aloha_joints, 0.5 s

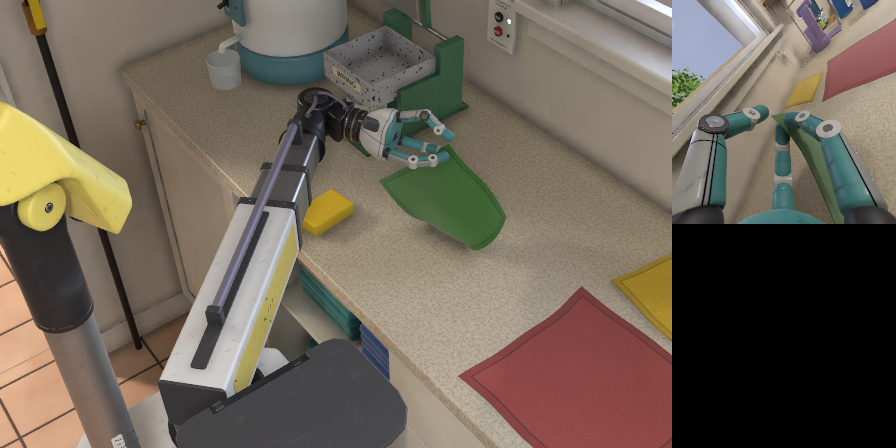R joints 48 78 79 -85 -102 -105, 240 -566 1105, -86 -50 -9, -7 29 -96, 15, tips 0 -28 147, 8 4 146, -8 3 146. Torso joints 647. Camera -737 270 2114, 63 -39 -67, -57 -82 -6
[0.834, 0.078, 0.079, -1.476, -1.776, -1.836, 0.10, 0.000, -0.028, 0.147, 0.008, 0.004, 0.146, -0.008, 0.003, 0.146, 0.647]

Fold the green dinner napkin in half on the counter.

[0.790, 0.064, 0.064, -1.379, -1.743, -1.864, 0.08, 0.000, -0.029, 0.147, 0.006, 0.003, 0.145, -0.005, 0.003, 0.145, 0.647]
